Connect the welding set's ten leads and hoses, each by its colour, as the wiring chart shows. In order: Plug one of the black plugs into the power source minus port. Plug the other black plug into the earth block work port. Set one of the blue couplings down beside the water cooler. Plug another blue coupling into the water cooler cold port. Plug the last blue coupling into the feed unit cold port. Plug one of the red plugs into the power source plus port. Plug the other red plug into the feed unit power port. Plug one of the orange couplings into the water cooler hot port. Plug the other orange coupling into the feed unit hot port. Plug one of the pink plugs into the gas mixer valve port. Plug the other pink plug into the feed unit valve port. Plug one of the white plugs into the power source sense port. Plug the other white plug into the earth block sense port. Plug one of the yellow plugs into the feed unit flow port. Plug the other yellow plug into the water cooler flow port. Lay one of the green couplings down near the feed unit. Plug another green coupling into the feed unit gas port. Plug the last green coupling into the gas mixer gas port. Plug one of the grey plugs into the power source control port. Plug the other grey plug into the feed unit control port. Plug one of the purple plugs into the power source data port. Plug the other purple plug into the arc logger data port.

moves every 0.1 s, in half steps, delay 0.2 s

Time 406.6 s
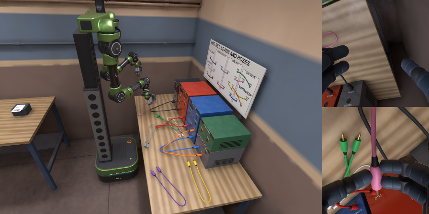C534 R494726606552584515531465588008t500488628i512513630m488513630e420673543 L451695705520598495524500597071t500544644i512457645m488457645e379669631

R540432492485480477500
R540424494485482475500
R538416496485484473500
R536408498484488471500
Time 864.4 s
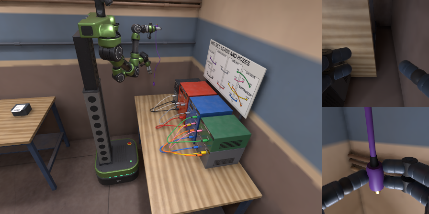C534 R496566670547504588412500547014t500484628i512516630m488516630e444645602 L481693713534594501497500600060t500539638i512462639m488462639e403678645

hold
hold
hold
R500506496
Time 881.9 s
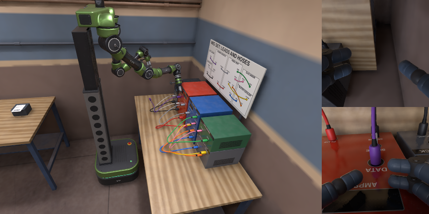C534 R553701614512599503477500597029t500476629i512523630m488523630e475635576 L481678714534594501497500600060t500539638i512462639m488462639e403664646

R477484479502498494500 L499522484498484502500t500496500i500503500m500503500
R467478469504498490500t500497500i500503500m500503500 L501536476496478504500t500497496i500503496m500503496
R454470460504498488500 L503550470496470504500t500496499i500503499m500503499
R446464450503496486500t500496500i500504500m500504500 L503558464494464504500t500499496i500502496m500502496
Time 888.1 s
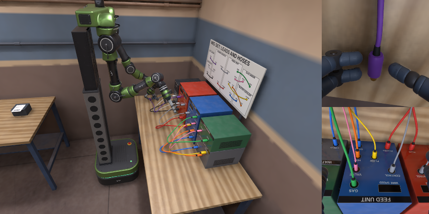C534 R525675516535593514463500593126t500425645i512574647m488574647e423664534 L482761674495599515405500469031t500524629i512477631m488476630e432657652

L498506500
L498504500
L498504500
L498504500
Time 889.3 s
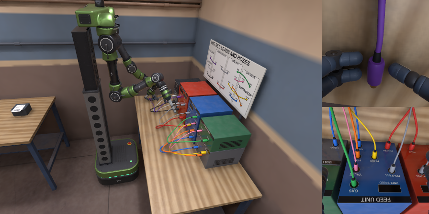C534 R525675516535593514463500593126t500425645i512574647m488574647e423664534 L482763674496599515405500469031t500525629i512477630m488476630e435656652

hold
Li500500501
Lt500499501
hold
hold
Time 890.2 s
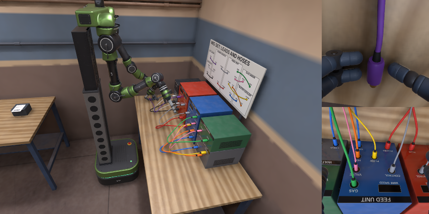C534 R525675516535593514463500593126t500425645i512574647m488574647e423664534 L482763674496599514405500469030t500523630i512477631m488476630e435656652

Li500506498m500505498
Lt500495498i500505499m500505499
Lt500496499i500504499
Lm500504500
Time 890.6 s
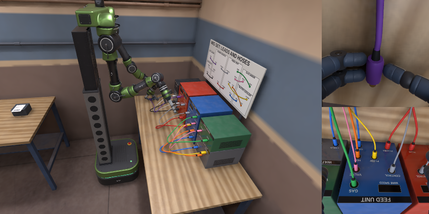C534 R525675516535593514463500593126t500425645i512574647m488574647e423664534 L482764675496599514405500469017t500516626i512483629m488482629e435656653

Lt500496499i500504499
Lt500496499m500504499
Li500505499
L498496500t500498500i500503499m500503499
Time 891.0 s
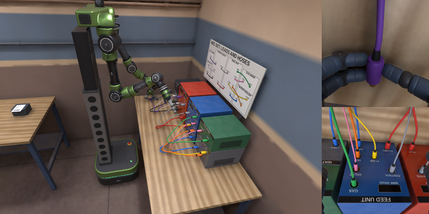C534 R525675516535593514463500593126t500425645i512574647m488574647e423664534 L481764675496599515405500469015t500516627i512483629m488483629e435656653

L500492500502502498500
L500482498502506498500i500503499m500502499
L502466496506512496500t500496499m500503499
L502454494508518496500
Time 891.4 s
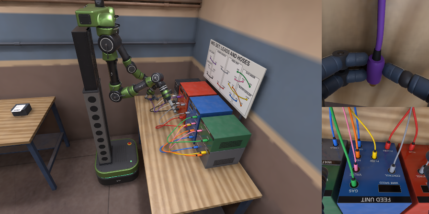C534 R525675516535593514463500593126t500425645i512574647m488574647e423664534 L482763675496599515405501470016t500516628i512484630m488483630e433657652

L506448494508522494500
L508448494508526494500t500496498i500504499
L512450494508530494500
L514454493506532494500
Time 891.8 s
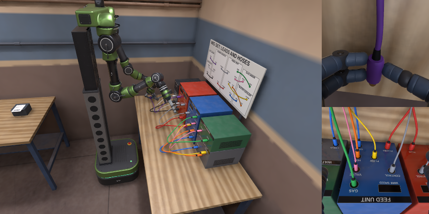C534 R525675516535593514463500593126t500425645i512574647m488574647e423664534 L483755674501598519402505481016t500516628i512483630m488483630e425660648

L516458493506532496500
L516460493506532496500
L518460493506532496500
L516460493504532496500
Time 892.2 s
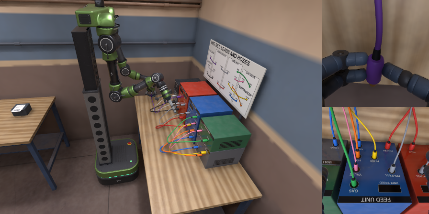C534 R525675516535593514463500593126t500425645i512574647m488574647e424664534 L486748673508597522400508499015t500516628i512484630m488483630e420661646

L518460493504532494500
L520460493504532494500
L522460491504532496500
L524460489502532498500
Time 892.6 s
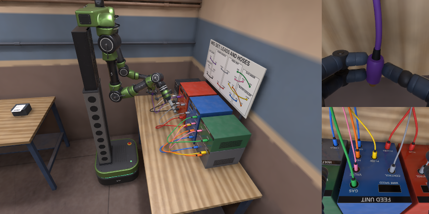C534 R525675516535593514463500593126t500425645i512574647m488574647e424664534 L489742672514597522402511517015t500516628i512484630m488483630e416662645

L527460487502532498500
L529462487502532498500
L531462485500532500500
L535460485500532500500
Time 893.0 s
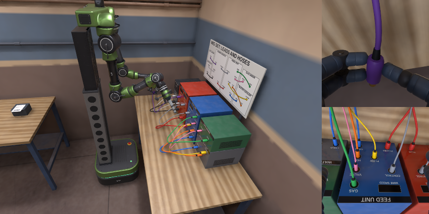C534 R525675516535593514463500593126t500425645i512574647m488574647e424664534 L493736670519596520407512534015t500516628i512484630m488483630e415662644

L537460484500532502500
L539458484500532502500
L537460482500534502500
L537460482500534502500
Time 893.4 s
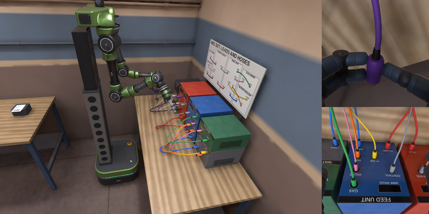C534 R525675516535593514463500593126t500425645i512574647m488574647e424664534 L500729667522596516414511550015t500516628i512483630m488483630e417662643

L537460482500534502500
L537462482500532502500
L537464482500532502500
L539466480502532504500
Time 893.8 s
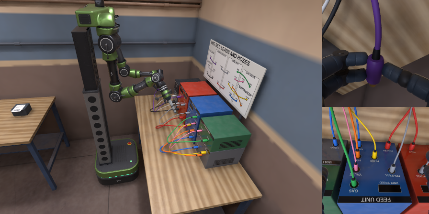C534 R525675516535593514463500593126t500425645i512574647m488574647e423664534 L506723664523597512425510565015t500516628i512483630m488483630e420661643

L543468478502532504500
L543470474502532506500
L543472474500532508500
L543474472500532508500
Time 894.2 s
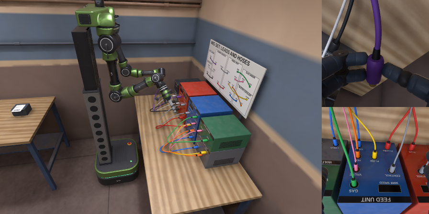C534 R525675516535593514463500593126t500425645i512574647m488574647e423664534 L513718661522597509437507577015t500516628i512483630m488483630e425660642

L543476472502532508500
L543476472502532508500
L545476472502532508500
L547476472502532508500
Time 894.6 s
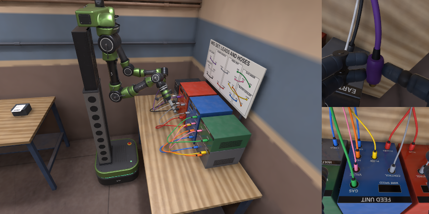C534 R525675516535593514463500593126t500425645i512574647m488574647e423664534 L520715656519598506452504587015t500516628i512483630m488483630e432658641

L553476474502532506500
L557480476502530506500
L561484480502528504500
L559488484500522504500
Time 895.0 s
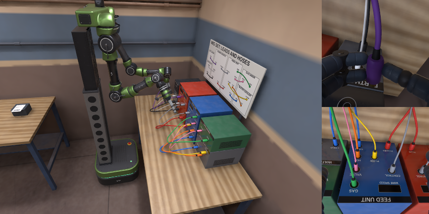C534 R525675516535593514463500593126t500425645i512574647m488574647e423664534 L529711652516599504468501595015t500516628i512483631m488483630e439654639

L548492490500516502500
L532494495
L516496497500506500500
hold
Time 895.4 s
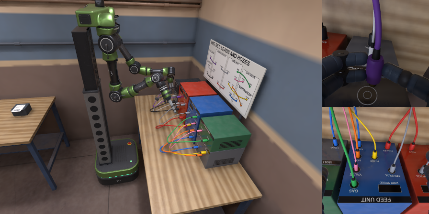C534 R525675516535593514463500593126t500425645i512574647m488574647e423664534 L537710650514599503477500597015t500516628i512483631m488483630e447650638

hold
hold
Li500504498m500502500
hold
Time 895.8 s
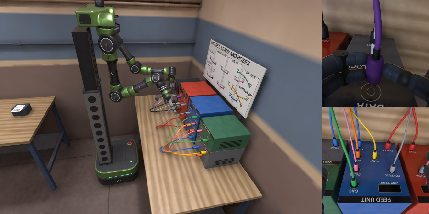C534 R525675516535593514463500593126t500425645i512574647m488574647e423664534 L538710650514599503479500598015t500516628i512483631m488483630e448650638

hold
hold
L496498502
hold
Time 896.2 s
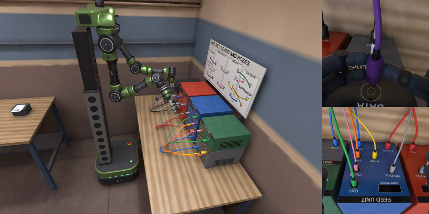C534 R525675516535593514463500593126t500425645i512574647m488574647e423664534 L538710650514599503479500598016t500516628i512483631m488483630e448650638

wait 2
L502500502
L508500502
L512502502
L514502501
L514502503500498498500
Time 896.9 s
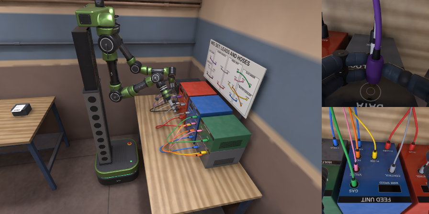C534 R525675516535593514463500593126t500425645i512574647m488574647e423664534 L539710650514599503479500598016t500516628i512483631m488483630e449649638

L512502504
L508500502
hold
hold
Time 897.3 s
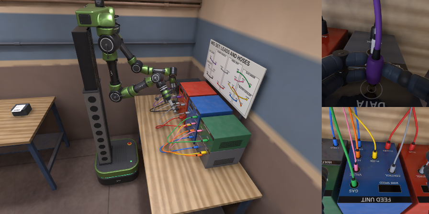C534 R525675516535593514463500593126t500425645i512574647m488574647e423664534 L542711650515599503478500598016t500516628i512483631m488483630e451648638

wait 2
L498498502
L500498502
L502498502
L502498502
L502498502
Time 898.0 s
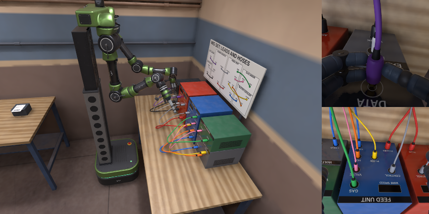C534 R525675516535593514463500593126t500425645i512574647m488574647e423664534 L542711650515599503478500598016t500516628i512483631m488483630e452647638

L502498502
L502498502
L502498502i500505497m500504499
L504498502
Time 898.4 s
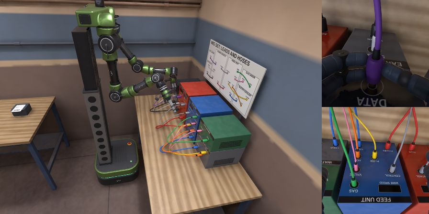C534 R525675516535593514463500593126t500425645i512574647m488574647e423664534 L543711650515599503478500598016t500516628i512483631m488483630e452647638

hold
L502498502
L502498502
L502498502
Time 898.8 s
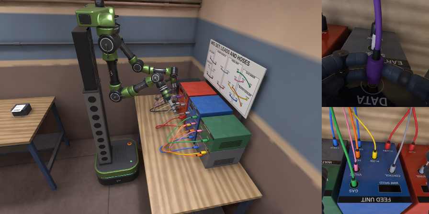C534 R525675516535593514463500593126t500425645i512574647m488574647e423664534 L544711651515599503478500598015t500516628i512484630m488483631e453646638

L502498502
L504498502
L504498504t500495498
L506498504i500506497m500504498
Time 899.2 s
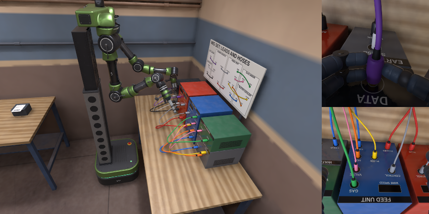C534 R525675516535593514463500593126t500425645i512574647m488574647e423664534 L544711651515599503478500598015t500516628i512484630m488483631e454645638

Lt500494497m500505498
L506498504
L498498502
hold
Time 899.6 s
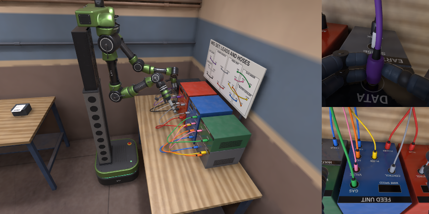C534 R525675516535593514463500593126t500425645i512574647m488574647e423664534 L545711651515599503478500598015t500515628i512484630m488483630e455645638

hold
hold
hold
hold
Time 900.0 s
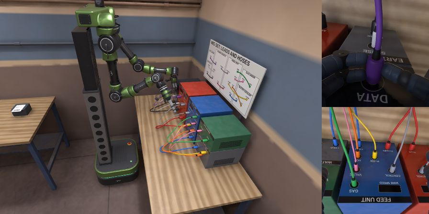C534 R525675516535593514463500593126t500425645i512574647m488574647e423664534 L545711651515599503478500598015t500515628i512484630m488483630e454645638

Lt500493496i500507497m500506497
Lt500490494i500509496m500509496
L500498502
Li500510496
L502498502
L504498502t500489494i500511495m500510495
Lt500487492i500512494m500511494
L506498502500500500500t500486491i500513493m500513494
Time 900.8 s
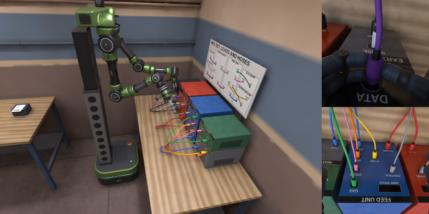C534 R525675516535593514463500593126t500425645i512574647m488574647e423664534 L545711651515599503478500598014t500515627i512484630m488484630e455645638

L506498504
L508496504
L508496504
L508496504
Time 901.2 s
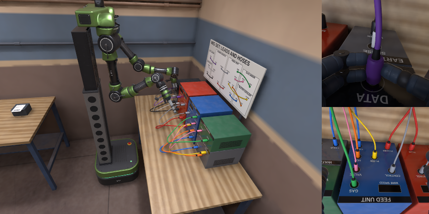C534 R525675516535593514463500593126t500425645i512574647m488574647e423664534 L545711651514599503478500598013t500514627i512484630m488484630e456644638

L510496504
hold
L512496504
L512496504
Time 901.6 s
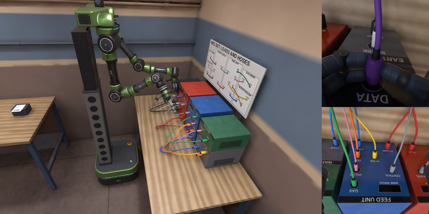C534 R525675516535593514463500593126t500425645i512574647m488574647e424664534 L545711651514599503478500598013t500514626i512484630m488484630e456644638

L514496503
hold
L514496505
hold
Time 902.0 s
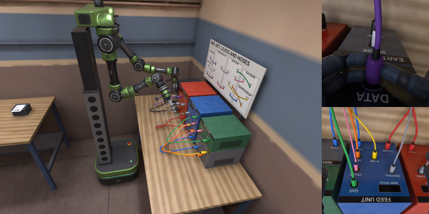C534 R525675516535593514463500593126t500425645i512574647m488574647e424664534 L546711651514599503478500598013t500514626i512484630m488484630e457643638

L512496506
hold
hold
hold
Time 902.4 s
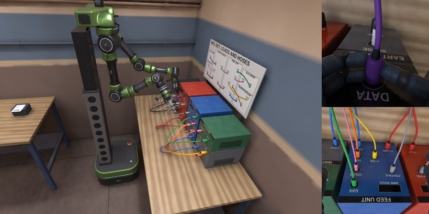C534 R525675515535593514463500593126t500425645i512574647m488574647e424664534 L546711651514599503479500598013t500514626i512484630m488484630e457643638

hold
L508496504t500487493i500514492m500513493
hold
L506496502
L504496502
L502496502
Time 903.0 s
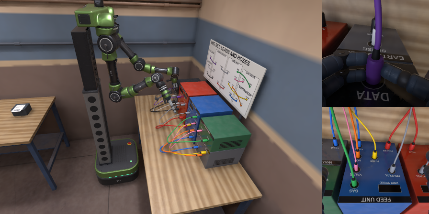C534 R525675515535593514463500593126t500425645i512574647m488574647e424664534 L547711651514599503479500598013t500514626i512484630m488484630e457643638

L500496502
L498496500
L496496500
L494496500
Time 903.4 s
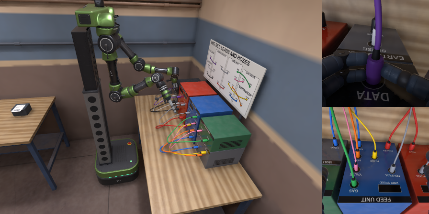C534 R525675516535593514463500593126t500425645i512574647m488574647e424664534 L546711651515599503479500598013t500514627i512484630m488484630e456644638

L492496500
hold
hold
hold
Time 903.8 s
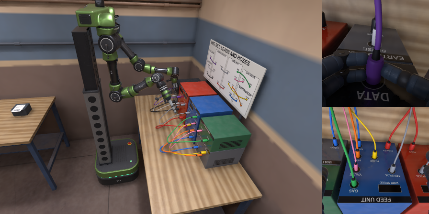C534 R526675516535593514463500593126t500425645i512574647m488574647e423664534 L546711651515599503478500598013t500514627i512484630m488484630e456644638

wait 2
Lt500488494i500513493m500512494
L494498500t500495497i500506497m500506497
Lt500501500i500500501m500500501
Lt500502500i500498500m500498500
Lt500503500i500497500m500497500
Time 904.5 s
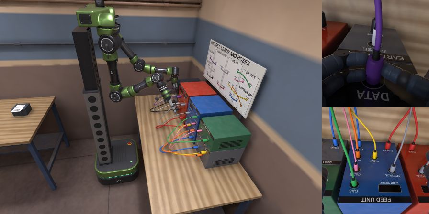C534 R525675516535593514463500593126t500425645i512574647m488574647e423664534 L546711651515599503478500598015t500515627i512484631m488483631e456644638

Lt500503500i500496499m500496499
Lt500506500i500495499m500495499
Lt500505502i500496500m500496500
L500496500t500504501
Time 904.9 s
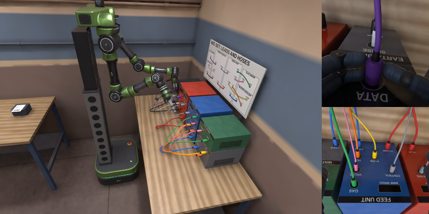C534 R525675516535593514463500593126t500425645i512574647m488574647e423664534 L546711651515599503478500598023t500519627i512480630m488479630e456644638

L496488500500500498500t500503501
L492474500500502496500t500504501i500497500m500498500
L480454501502504492500t500503501
L464434505504506488500t500505501i500495500m500496500
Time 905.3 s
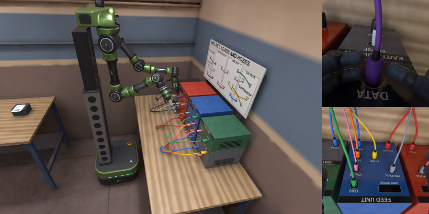C534 R525675516535593514463500593126t500425645i512574647m488574647e423664534 L546709651515599503478500598030t500524629i512477631m488477630e455645638

L440424512503510484500t500507500i500493500m500493500
L419420521503516482500t500504500i500496500m500496500
L403424530503520482500t500510507i500490507m500489507
L393426534503522482500t500504502i500496501m500496501
